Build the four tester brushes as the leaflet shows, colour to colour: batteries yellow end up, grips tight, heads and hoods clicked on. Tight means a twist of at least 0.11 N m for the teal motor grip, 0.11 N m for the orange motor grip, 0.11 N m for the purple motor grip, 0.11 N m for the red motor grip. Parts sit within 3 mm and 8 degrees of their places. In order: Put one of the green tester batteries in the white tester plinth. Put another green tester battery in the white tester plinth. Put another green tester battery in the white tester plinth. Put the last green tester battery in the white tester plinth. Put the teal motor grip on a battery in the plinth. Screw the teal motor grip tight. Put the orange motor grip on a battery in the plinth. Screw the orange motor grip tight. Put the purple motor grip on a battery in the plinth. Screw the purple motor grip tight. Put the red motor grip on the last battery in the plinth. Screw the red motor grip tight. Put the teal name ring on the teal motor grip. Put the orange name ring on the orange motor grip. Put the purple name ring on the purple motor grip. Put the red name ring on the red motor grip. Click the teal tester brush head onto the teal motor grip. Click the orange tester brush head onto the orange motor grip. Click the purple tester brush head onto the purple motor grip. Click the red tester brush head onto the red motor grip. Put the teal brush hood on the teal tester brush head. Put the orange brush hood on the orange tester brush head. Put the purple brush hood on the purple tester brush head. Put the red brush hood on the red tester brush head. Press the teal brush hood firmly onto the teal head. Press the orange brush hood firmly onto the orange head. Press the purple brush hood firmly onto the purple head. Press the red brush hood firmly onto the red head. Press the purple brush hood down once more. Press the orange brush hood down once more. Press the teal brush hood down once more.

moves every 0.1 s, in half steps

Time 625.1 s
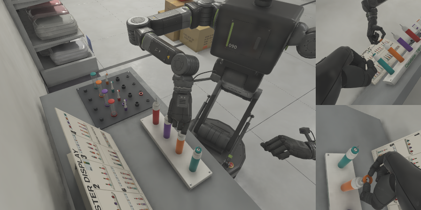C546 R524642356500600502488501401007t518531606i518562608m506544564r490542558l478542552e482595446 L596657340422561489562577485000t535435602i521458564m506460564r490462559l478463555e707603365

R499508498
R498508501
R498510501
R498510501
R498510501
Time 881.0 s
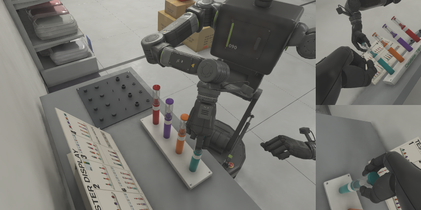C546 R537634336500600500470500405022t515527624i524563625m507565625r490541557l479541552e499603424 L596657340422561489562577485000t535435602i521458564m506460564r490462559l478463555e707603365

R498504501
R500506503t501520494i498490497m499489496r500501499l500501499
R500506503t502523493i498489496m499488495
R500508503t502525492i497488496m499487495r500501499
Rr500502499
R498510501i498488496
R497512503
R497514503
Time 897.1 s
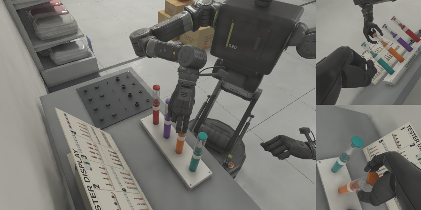C546 R524634355500600500470500405045t515516625i524577625m506577625r490540566l478539558e486606442 L596657340422561489562577485000t535435602i521458564m506460564r490462559l478463555e707603365

Rl500500501
Rl501500501
hold
R498496501
hold
hold
R500498503
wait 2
R500490503
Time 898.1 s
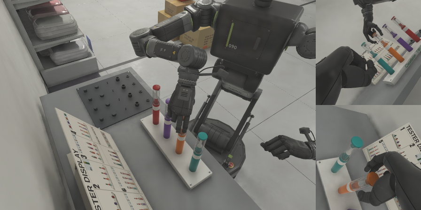C546 R524634355500600500470500405045t515517625i524577625m506577625r490540566l479539559e486606442 L596657340422561489562577485000t535435602i521458564m506460564r490462559l478463555e707603365

R500482503
R500474503
R498468501
R498460501
R500454503
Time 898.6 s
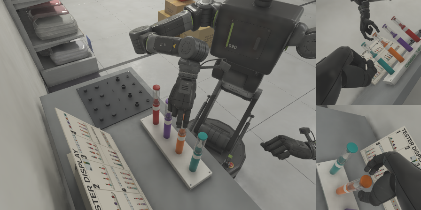C546 R524626355500600500470500405045t515517625i524577625m506577625r490540566l479539559e486602440 L596657340422561489562577485000t535435602i521458564m506460564r490462559l478463555e707603365

R498450510e496468498
R491450520
R478466539
R467486555
R461498560
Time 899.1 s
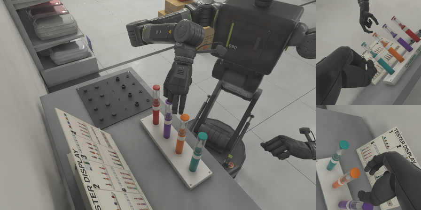C546 R519618363500600500470500405045t515517625i524577625m506577625r490540566l479539559e482598446 L596657340421561489562577485000t535435602i521458564m506460564r490462559l478463555e707603365

R466500556
R471500547
R476502540
R481506531
R486512521
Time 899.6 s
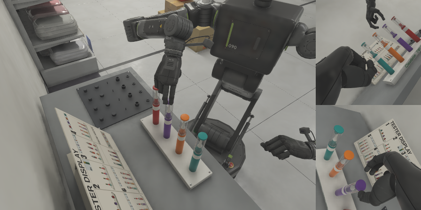C546 R512619374500600500470500405045t515517625i524577625m506577625r490540566l479539559e477599458 L596657340421561489562577484000t535435602i521458564m506460564r490462559l478463555e707603365

R492514512
R497512505
R500506503
hold
R498500501
R498500501
hold
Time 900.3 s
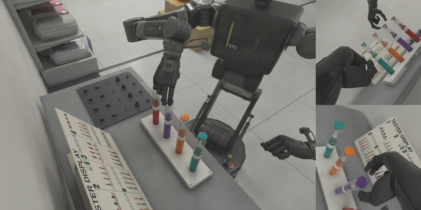C546 R512622375500600500470500405045t515517625i524577625m506577625r490540566l479539559e477601460 L596657340422561489562577485000t535435602i521458564m506460564r490462559l478463555e707603365

hold
R500504503
R500512503
R500520503
R501526502
R500528500
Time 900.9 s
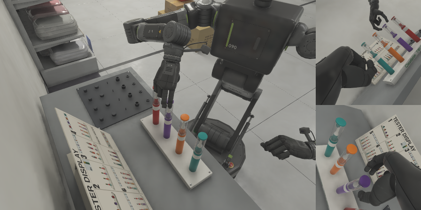C546 R512626375500600500470500405045t515517625i524577625m506577625r490540566l479539559e477603461 L596657340422561489562577484000t535435602i521458564m506460564r490462559l478463555e707603365

R500528500e501508507
R500526500
R501522502
R500516503
R498510504
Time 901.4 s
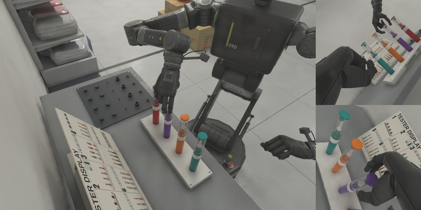C546 R512632374500600500470500405045t515517625i524577625m506577625r490540566l479539559e477605462 L596657340421561489562577484000t535435602i521458564m506460564r490462559l478463555e707603365

hold
hold
hold
Rt500505500i500496500m500495500
R498500501
Rt500505500i500496500m500495500
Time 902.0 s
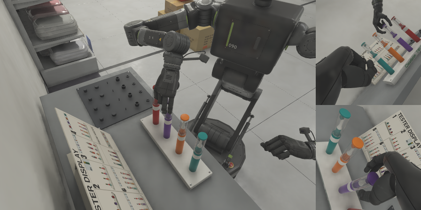C546 R512633374500600500470500405039t515520625i524574625m506573625r490540566l479539559e477606462 L596657340421561489562577485000t535435602i521458564m506460564r490462559l478463555e707603365

Rt500505500i500496500m500495500
Rt500504500i500496500m500495500
Rt500505500i500496500m500495500
Rt500505500i500496500m500495500
Rt500505500i500496500m500499500
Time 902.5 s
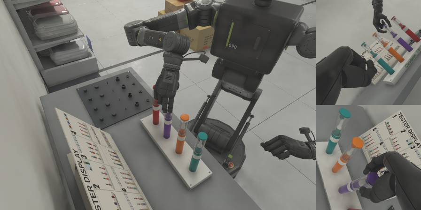C546 R512633374500600500470500405026t515526625i524568625m506567626r490540566l479539559e477606462 L596657340422561489562577484000t535435602i521458564m506460564r490462559l478463555e707603365

Rt500500499i500496501m500501500
Ri500496500
Rt500506499i500499499m500496499
Rt501512498i499498498m500494498r500500498l500500498
Rt501510498i499498499r500500497
Rt501510497i499496499r500500497l500500497
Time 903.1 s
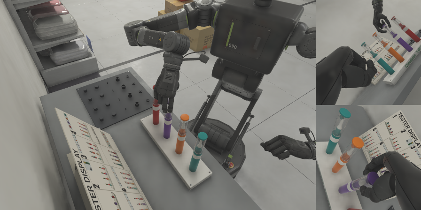C546 R512633375500600500470500405023t515528624i524566625m507567625r490540564l479540558e477606462 L596657340422561489562577484000t535435602i521458564m506460564r490462559l478463555e707603365

Rt501511497m500494498r500500497
R500498500t501510498r500500497l501501498
R500496500r500500497l501501498
R500494500r500500497l500501498
hold
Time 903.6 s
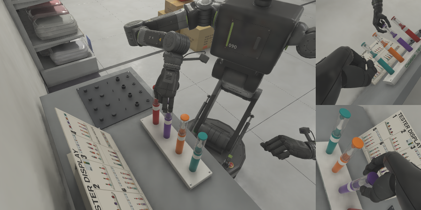C546 R512633374500600500470500405023t515528624i524566625m507566625r490540559l479541554e477606462 L596657340422561489562577484000t535435602i521458564m506460564r490462559l478463555e707603365

R498494501t501511497r500501497l500500498
Rt501513497i499495499m499494498
Rt501515496i499494499m499493498l500501498
Rr500501499
hold
